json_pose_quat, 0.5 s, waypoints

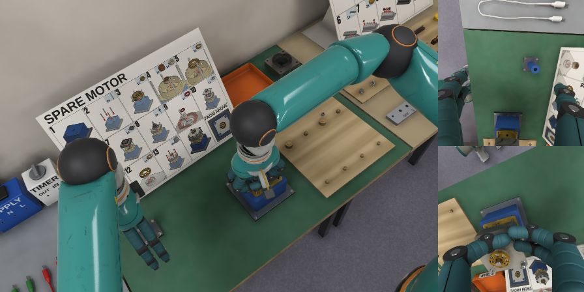R 496 -6 127, 6 -9 -99, 52 85 -5, 0, tips 0 -9 129, 12 4 128, -12 10 131. L 596 225 172, -1 0 -100, 97 -25 -1, 126, tips 0 76 146, 12 -74 147, -12 -74 147. Base. Camera 277 262 778, 44 -36 -82, -75 -65 -11
{"right": {"position": [0.496, -0.006, 0.127], "rotation": [0.040, 0.270, 0.961, -0.035], "gripper": 0.000, "thumb": [0.000, -0.009, 0.129], "index": [0.012, 0.004, 0.128], "middle": [-0.012, 0.010, 0.131]}, "left": {"position": [0.596, 0.225, 0.172], "rotation": [0.002, -0.791, -0.611, 0.002], "gripper": 0.126, "thumb": [0.000, 0.076, 0.146], "index": [0.012, -0.074, 0.147], "middle": [-0.012, -0.074, 0.147]}, "base": [0.000, 0.000, 0.000]}

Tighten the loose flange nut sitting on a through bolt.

{"right": {"position": [0.503, -0.003, 0.128], "rotation": [0.051, 0.752, 0.657, -0.007], "thumb": [0.000, -0.005, 0.126], "middle": [-0.012, 0.004, 0.128]}, "left": {"position": [0.596, 0.225, 0.171]}}
